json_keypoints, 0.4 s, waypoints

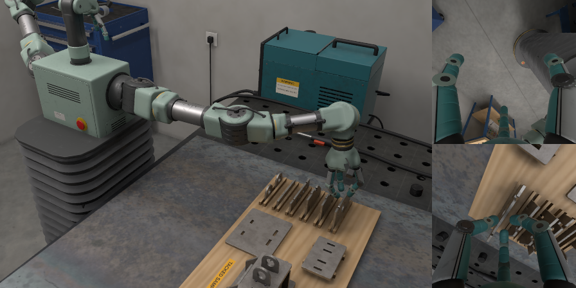R 160 -867 116, 0 -16 -99, 1 99 -16, 24, tips 0 -19 146, 17 10 147, -17 10 147. L 347 289 330, 0 0 -100, 0 -100 0, 142, tips 0 82 147, 71 -41 147, -71 -41 147. Base. Camera -881 -1075 911, 72 44 -54, 53 -85 0
{"right": {"points": [160.0, -847.7, 234.8, 159.8, -888.8, 120.0, 160.0, -845.7, 112.9], "thumb": [0.0, -19.5, 146.5], "index": [17.2, 10.2, 147.1], "middle": [-17.2, 10.2, 147.1]}, "left": {"points": [347.5, 288.8, 449.9, 347.3, 207.7, 329.9, 347.3, 369.8, 329.9], "thumb": [0.0, 82.0, 146.6], "index": [71.1, -41.0, 146.5], "middle": [-71.1, -41.0, 146.5]}, "base": [0.0, 0.0, 0.000]}

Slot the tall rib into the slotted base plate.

{"right": {"points": [160.9, -848.6, 208.3, 160.9, -881.6, 92.1, 161.0, -854.7, 87.7], "thumb": [0.0, -11.4, 146.5], "index": [10.4, 6.1, 146.5], "middle": [-10.4, 6.1, 146.5]}, "left": {"points": [347.5, 288.6, 450.0, 347.3, 207.4, 330.1, 347.2, 369.5, 329.9]}, "base": [-0.1, -0.1, 0.000]}
